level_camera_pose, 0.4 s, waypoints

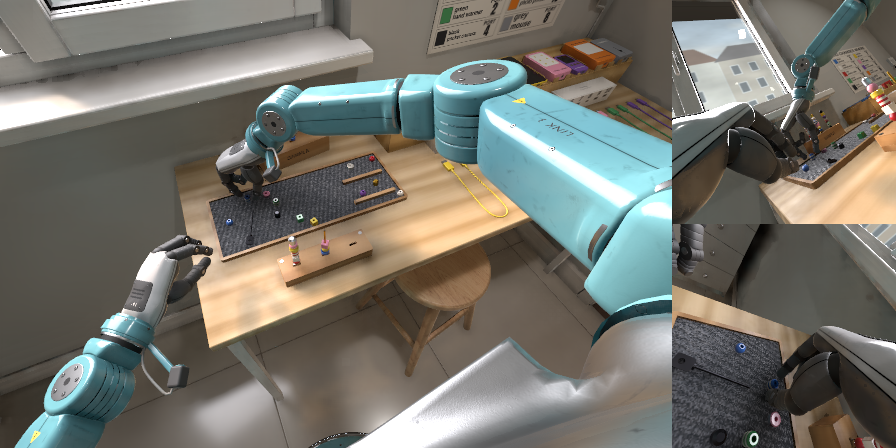R -185 495 450, 0 100 1, -98 0 22, 10, tips 15 29 124, 15 65 126, 6 44 74. L -223 468 280, 32 59 75, 0 79 -62, 2, tips 15 -38 124, 21 -55 125, 4 -56 125. Base. Camera 524, 0 80 60, 100 0 0
R454624362500600501402500522010t500500500i500500500m500500500 L444617320532559575500579438002t500500500i500500500m500500500 B500500500

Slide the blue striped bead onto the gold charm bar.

R454625362500600501402500522010t500501500i500499500 L444617320532559574500579438002
